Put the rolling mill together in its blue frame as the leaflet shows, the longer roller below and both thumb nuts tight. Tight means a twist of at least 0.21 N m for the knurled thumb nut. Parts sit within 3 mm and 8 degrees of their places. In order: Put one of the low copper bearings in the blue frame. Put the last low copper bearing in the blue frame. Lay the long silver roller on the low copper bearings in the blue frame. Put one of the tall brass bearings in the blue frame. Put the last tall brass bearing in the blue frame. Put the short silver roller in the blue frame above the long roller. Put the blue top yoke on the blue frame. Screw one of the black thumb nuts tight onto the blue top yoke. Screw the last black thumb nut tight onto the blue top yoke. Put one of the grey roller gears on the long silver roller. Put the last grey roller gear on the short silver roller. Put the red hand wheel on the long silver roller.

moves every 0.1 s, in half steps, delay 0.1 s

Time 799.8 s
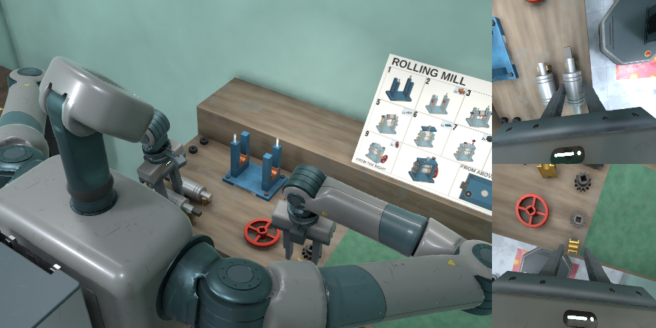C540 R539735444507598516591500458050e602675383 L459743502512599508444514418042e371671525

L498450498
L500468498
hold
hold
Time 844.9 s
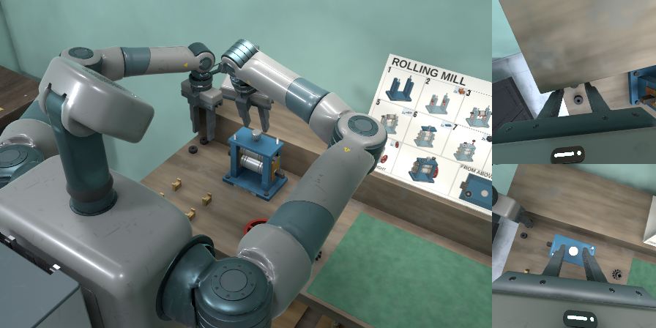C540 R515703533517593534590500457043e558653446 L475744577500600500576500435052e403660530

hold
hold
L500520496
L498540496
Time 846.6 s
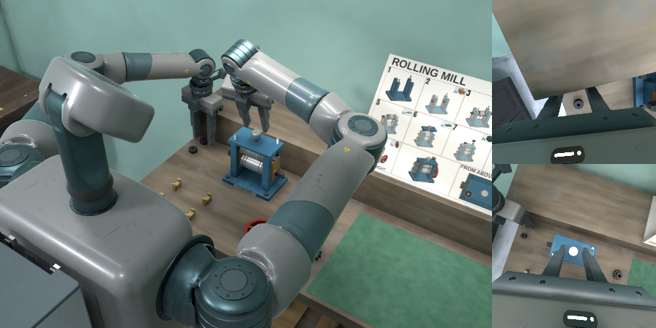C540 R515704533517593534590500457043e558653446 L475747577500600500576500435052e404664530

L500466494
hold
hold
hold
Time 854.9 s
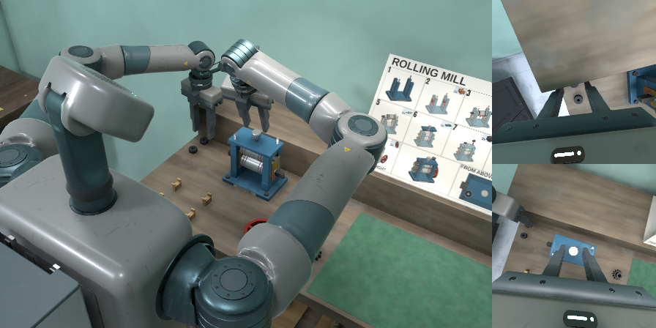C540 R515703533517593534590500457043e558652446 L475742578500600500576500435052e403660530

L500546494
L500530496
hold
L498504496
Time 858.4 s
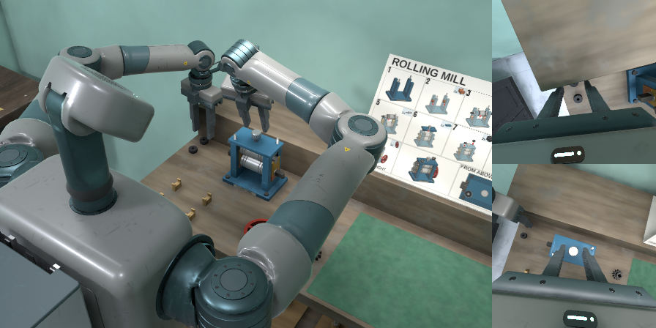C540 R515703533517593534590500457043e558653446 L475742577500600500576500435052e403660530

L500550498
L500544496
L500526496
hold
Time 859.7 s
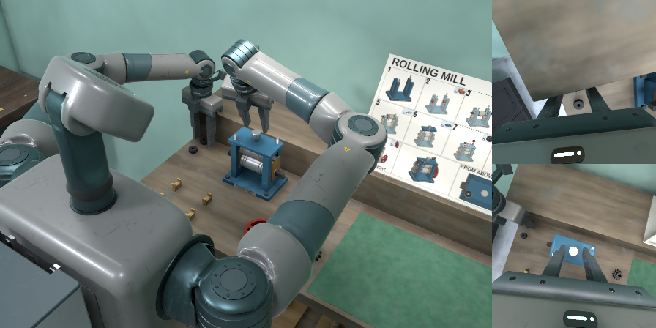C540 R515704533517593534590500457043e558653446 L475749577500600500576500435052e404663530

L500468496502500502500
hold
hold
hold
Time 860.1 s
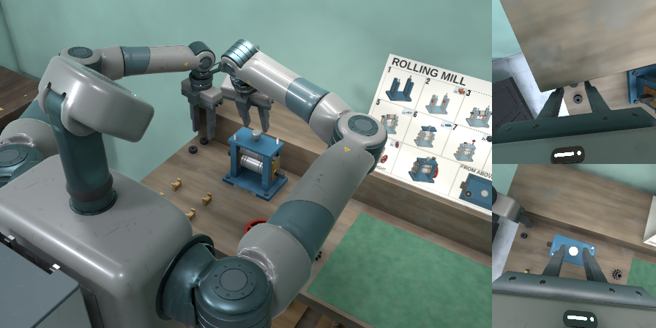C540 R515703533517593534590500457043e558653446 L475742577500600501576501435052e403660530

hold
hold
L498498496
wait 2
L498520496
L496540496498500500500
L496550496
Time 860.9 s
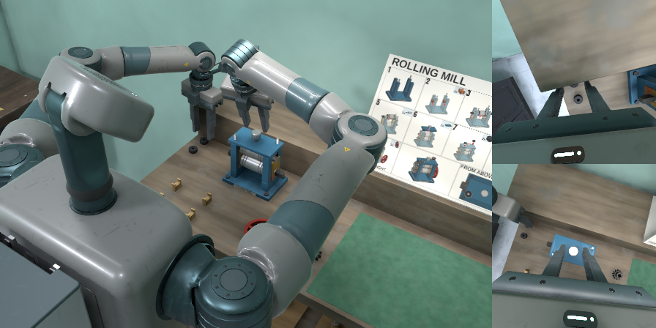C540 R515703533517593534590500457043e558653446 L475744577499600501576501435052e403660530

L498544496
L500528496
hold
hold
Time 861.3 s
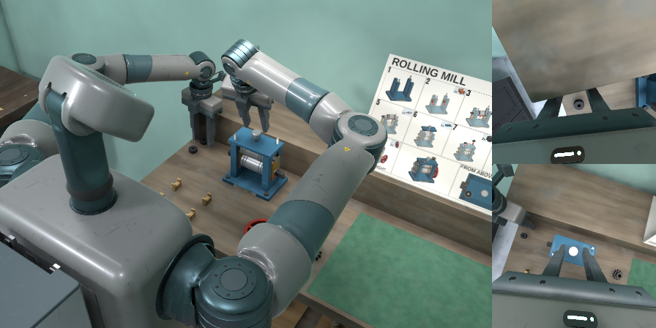C540 R515704533517593534590500457043e558653446 L474751577499600499576500435052e404665530

hold
L500478498
L500458498
L502444498502500498500
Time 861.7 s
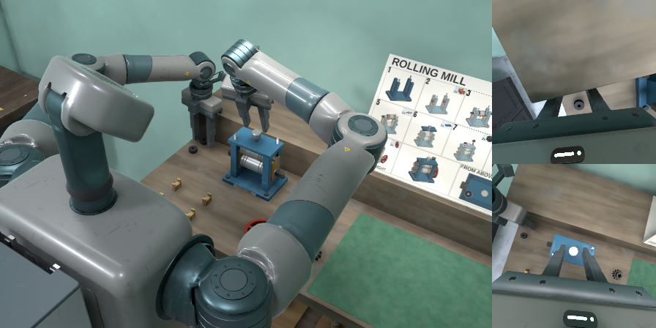C540 R515704533517593534590500457043e558653446 L474750577499600500576500435052e404665530

L502450496
L500466496
L500482498
hold
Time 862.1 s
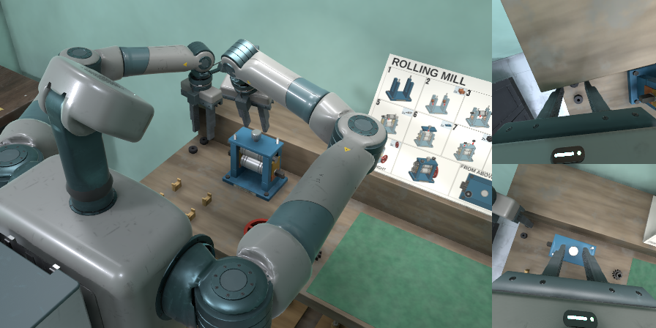C540 R515703533517593534590500457043e558653446 L475742577500600500576500434052e403661530

hold
hold
L500520496
L500540496
L498552496
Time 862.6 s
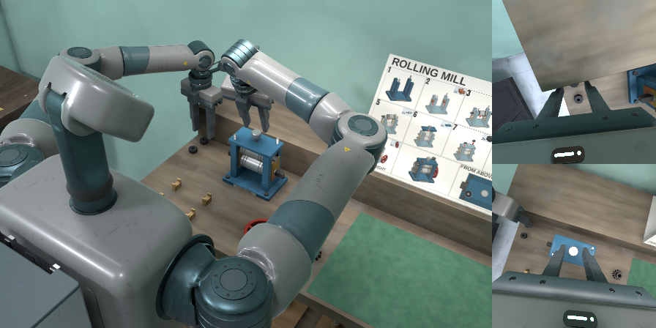C540 R515703533517593534590500457043e558653446 L475742578500600500576500435052e403661530

L500544498e530526497
L500528496
L500512496
hold
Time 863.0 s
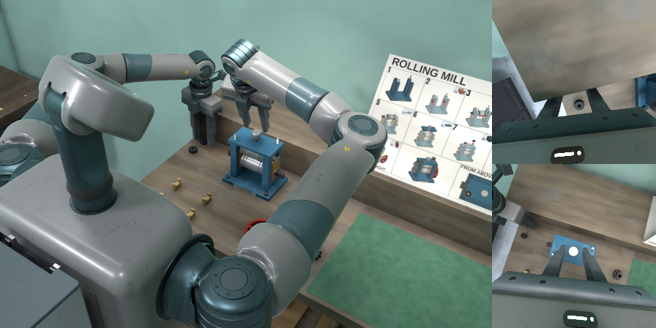C540 R515703533517593534590500457043e558652446 L475750578500600500576500435052e404664530

hold
L498478496
L500460496
L500448496500498500500
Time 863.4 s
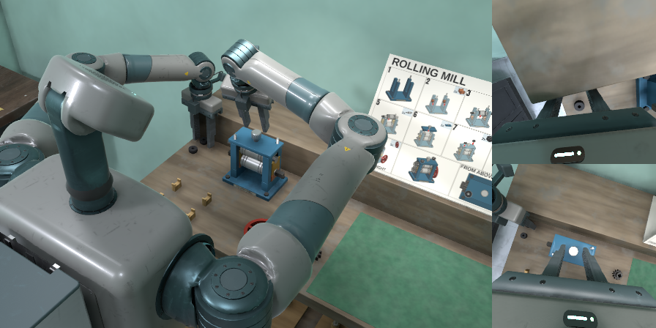C540 R515704533517593534590500457043e558652446 L474750578500600500576500435052e404664530

L500454496
L498468496
hold
hold
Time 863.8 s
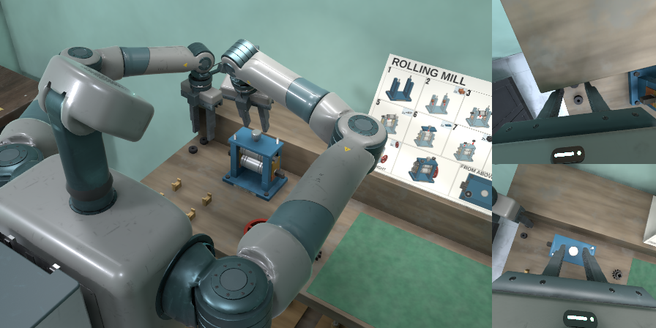C540 R515703533517593534590500457043e558652446 L475743577500600500576500435052e403660530

hold
L500520496
L498540496
L500550494
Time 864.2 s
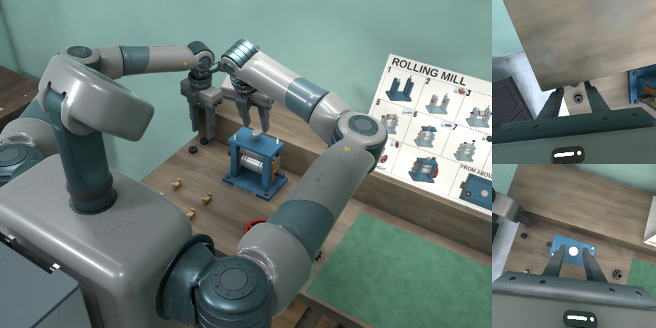C540 R515703533517593534590500457043e558652446 L474743577500600500576500435052e403660530

L500544496
L502526496500502500500
hold
L500502496
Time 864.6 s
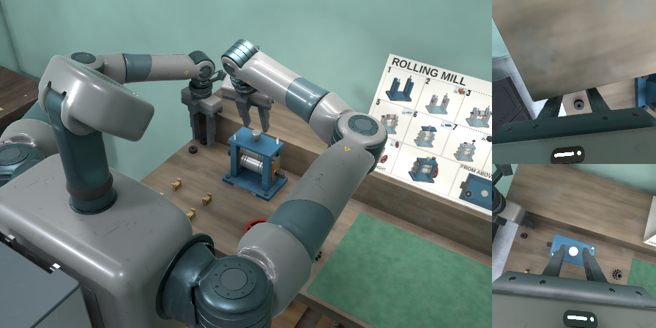C540 R515704533517593534590500457043e558652446 L474751577500600500576500435052e404664530

hold
hold
L498478496
L498460496
L500448498
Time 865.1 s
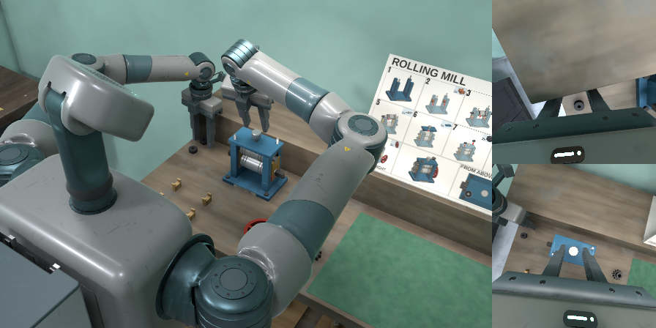C540 R515703533517593534590500457043e558652446 L474751577500600500576500435052e404664530

L500452498
L500466498
hold
hold
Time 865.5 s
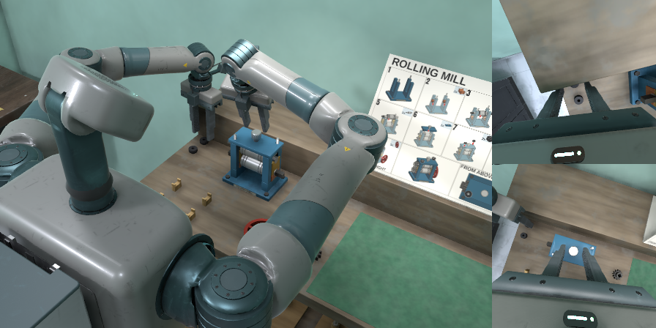C540 R515703533517593534590500457043e558652446 L474744577500600500576500435052e403661530

hold
hold
L500520494
L500538494
L500550494
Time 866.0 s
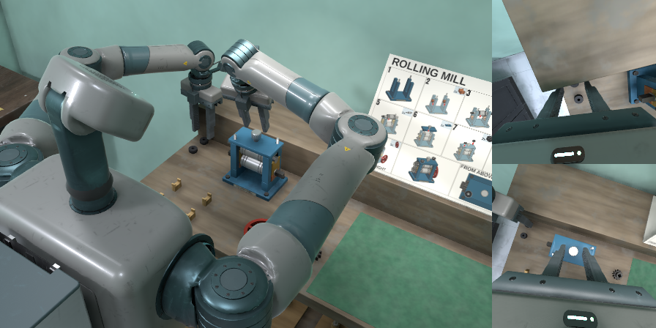C540 R515703533517593534590500457043e558652446 L475743578500600500576500435052e403660530

L502542496
L502526496
L500512496
hold
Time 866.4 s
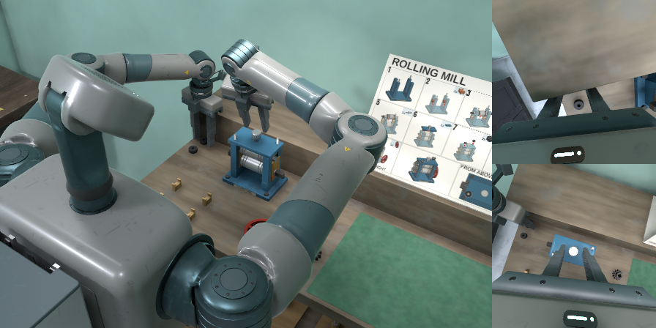C540 R515704533517593534590500457043e558652446 L475750577500600500576500435052e404664530

hold
hold
L500478498
L500460498
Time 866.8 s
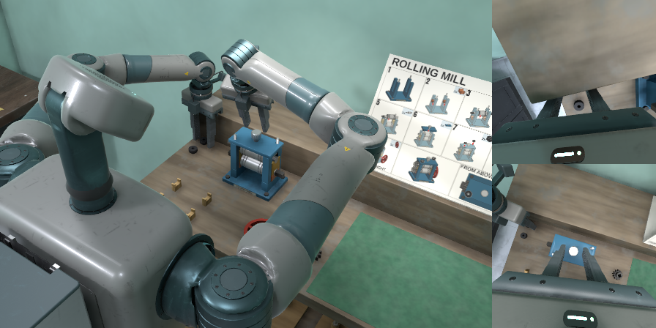C540 R515703533517593534590500457043e558652446 L475751577500600500576500435052e404665530

L500448498
L498454496
L498470494
hold
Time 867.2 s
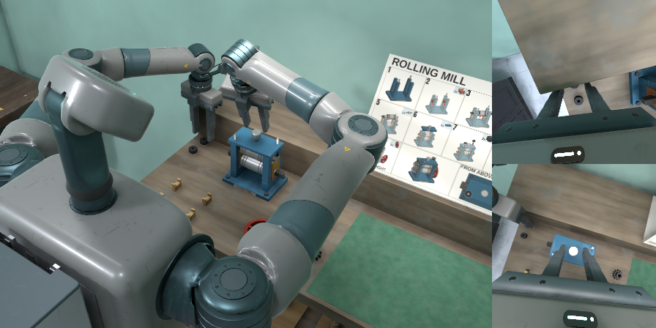C540 R515703533517593534590500457043e558652446 L475743577500600500576500435052e403661530

L500494496
hold
hold
L498520496
L498540498502498500500
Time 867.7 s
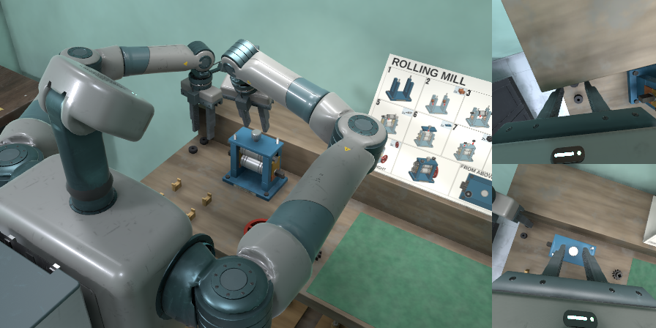C540 R515703533517593534590500457043e558652446 L475742577500600500576500435052e403661530

L498550498
L498542498
L498526496500500500500
hold
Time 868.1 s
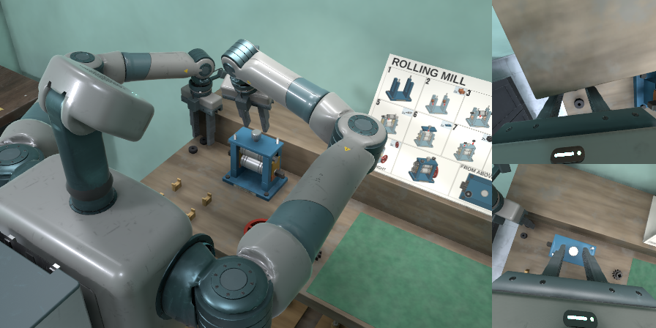C540 R515704533517593534590500457043e558652446 L474749578500600500576500435052e403664530

hold
hold
L502478496
L502458494
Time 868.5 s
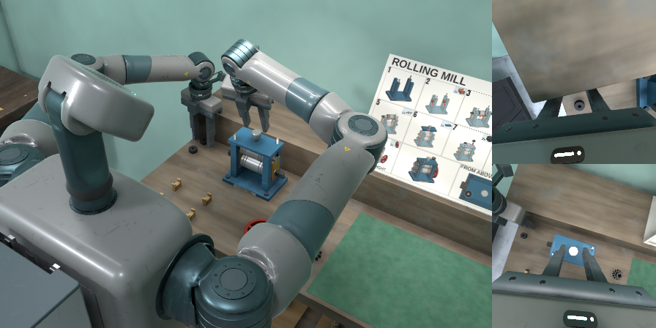C540 R515703533517593534590500457043e558652446 L474751578500600500576500435052e404665530

L502446494
L500452494
L500468494
hold
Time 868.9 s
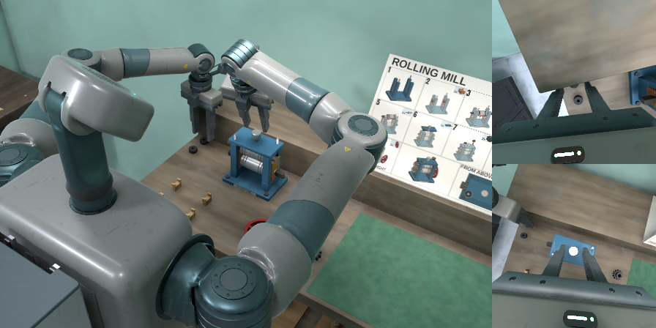C540 R515703533517593534590500457043e558652446 L475743577500600500576500435052e403662530

hold
hold
hold
L500520498e530510499
L500542500e532522497
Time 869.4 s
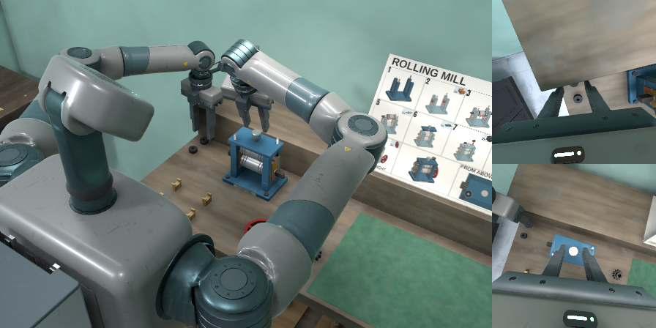C540 R515703533517593534590500457043e558652446 L475742577500600500576500435052e403661530

L500552498e532530497
L500546496e528534497
L500528496
hold
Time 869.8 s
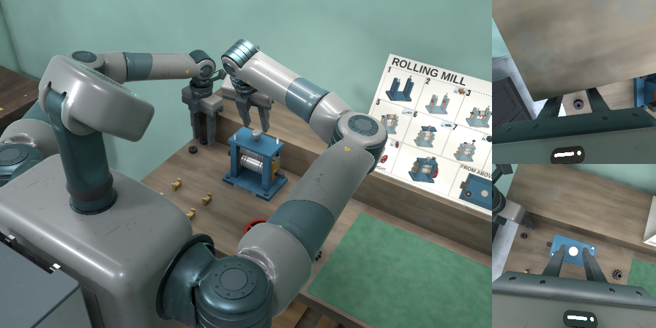C540 R515704533517593534590500457043e558652446 L475750577500600500576500435052e404663530

hold
hold
L500480496
L500460498
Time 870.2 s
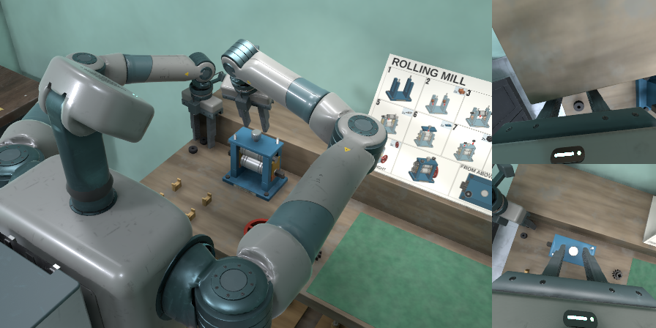C540 R515703533517593534590500457043e558653446 L475751577500600500576500435052e404664530

L500448498500502500500
L500452496
L500466496
hold
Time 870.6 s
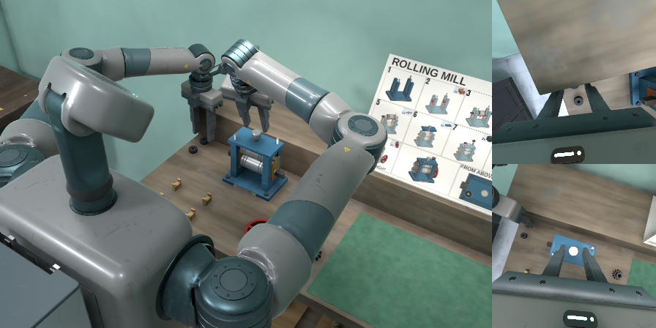C540 R515703533517593534590500457043e558653446 L475744578500600500576500435052e403661530

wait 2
L500498496
hold
L500510496
L498530496
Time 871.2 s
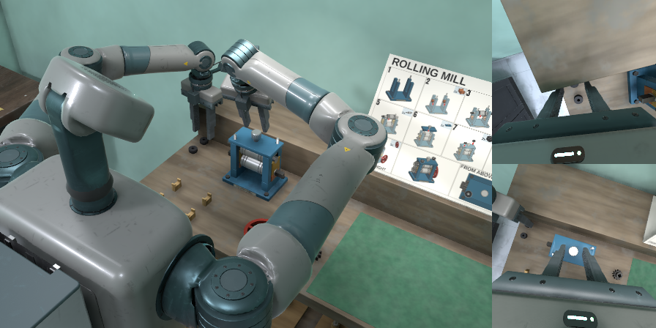C540 R515703533517593534590500457043e558653446 L475743578500600500576500434052e403660530

L498544496
L498546496
L498534496
hold
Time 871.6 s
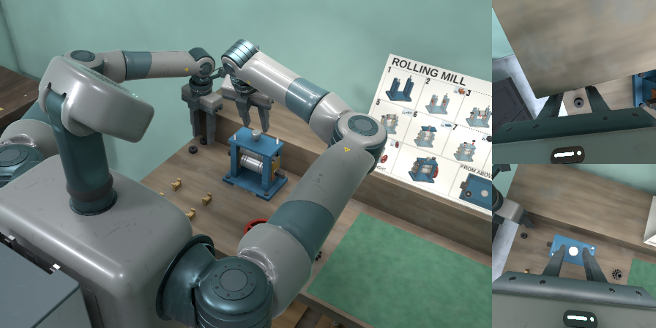C540 R515704533517593534590500457043e558653446 L475748577500600500575500434052e404663530

hold
L500500496
hold
hold
hold
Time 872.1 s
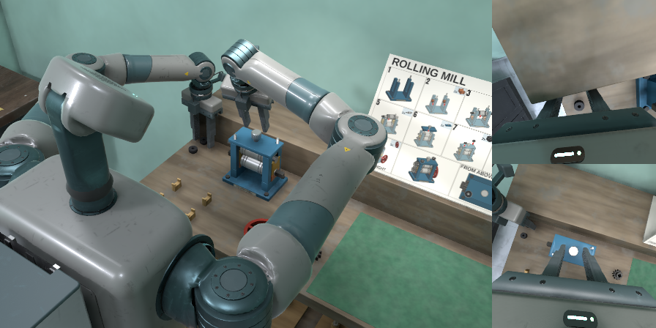C540 R515703533517593534590500457043e558653446 L475751577500600500576500434052e404664530

L500478496
L500460496
L500448496
L500452494
L498468494
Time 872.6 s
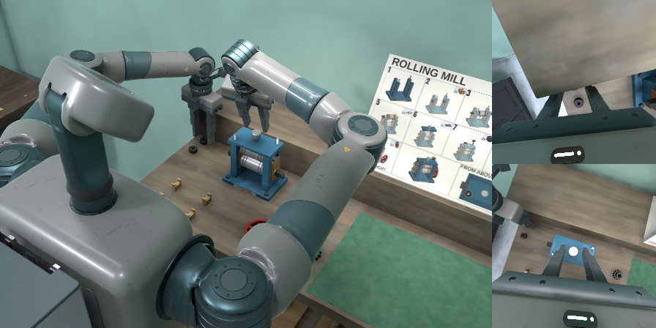C540 R515703533517593534590500457043e558653446 L475746577500600500576500435052e403662530

L498482496
hold
hold
hold
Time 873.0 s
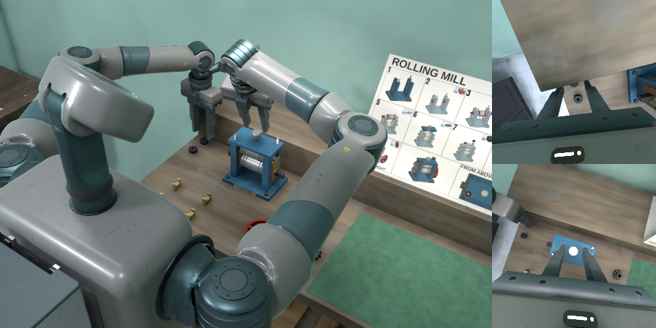C540 R515703533517593534590500457043e558653446 L475742577500600500576500434052e403660530

L500520498
L500540498
L500550498
L500544498
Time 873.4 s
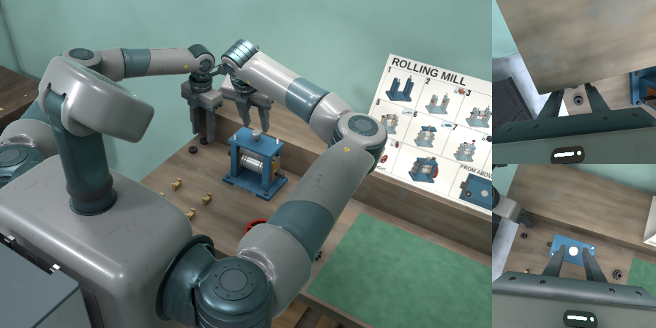C540 R515703533517593534590500457043e558653446 L475746577500600500576500435052e403662530

L500526498
L500514496
hold
hold
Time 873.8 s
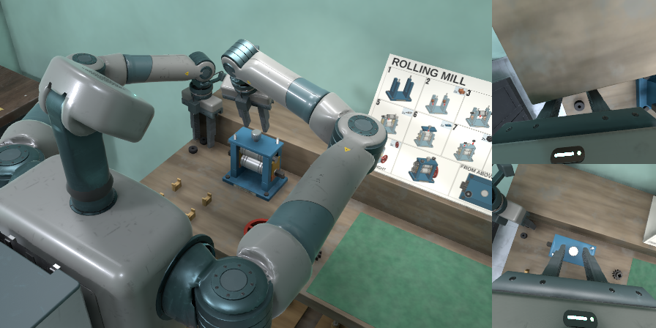C540 R515703533517593534590500457043e558653446 L475751578500600500575500434052e404665530

hold
L500478496500498500500
L500460496
L500448496
L498452494
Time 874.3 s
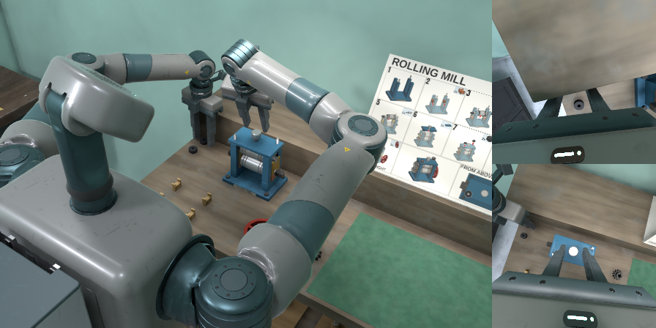C540 R515704533517593534590500457043e558653446 L475749578500600500576500435052e404664530

L498466494
hold
hold
hold
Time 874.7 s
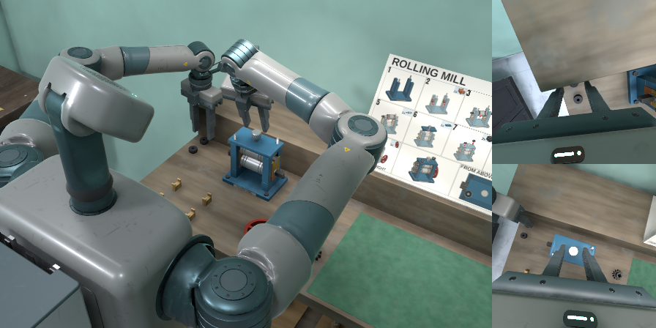C540 R515703533517593534590500457043e558653446 L475743577500600500576500435052e403660530

hold
L498520498
L498540500
L498550500
L500544498
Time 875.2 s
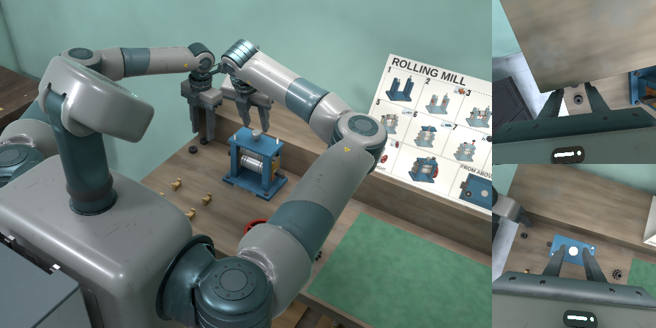C540 R515703533517593534590500457043e558653446 L474744577500600500576500435052e403662530

L500526496
L500514496
hold
hold
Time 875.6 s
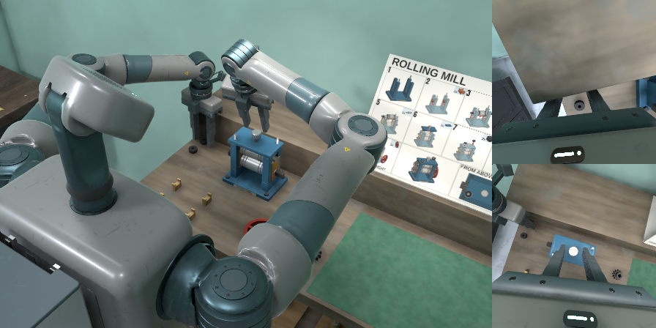C540 R515704533517593534590500457043e558653446 L474751578500600499576500435052e404665530

L500498496
hold
L500486496
L500466496
L500452496
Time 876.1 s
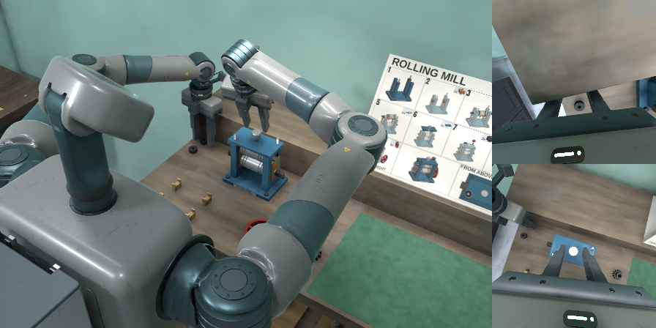C540 R515703533517593534590500457043e558653446 L474751578500600500576500435052e404665530

L500448494502502500500
L498460494
hold
hold
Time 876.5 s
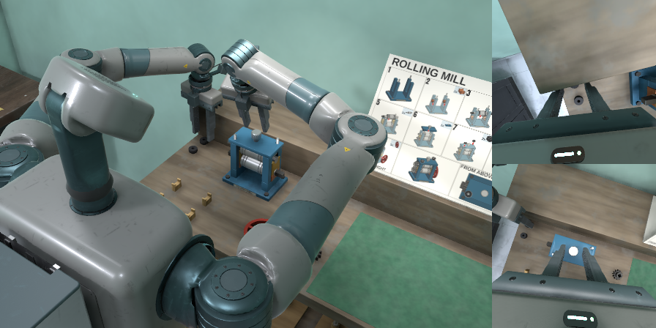C540 R515703533517593534590500457043e558653446 L475743577500600500576500434052e403661530

L500496496
hold
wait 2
L500520496
L500542496
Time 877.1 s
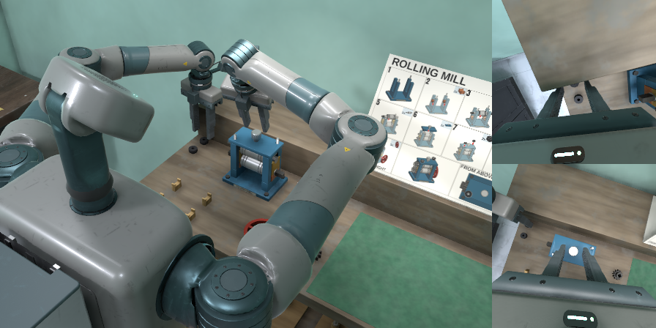C540 R515703533517593534590500457043e558653446 L475742577500600500575500434052e403660530

L500552494
L500544494e526526497
L500526494500500500500e526516497
hold
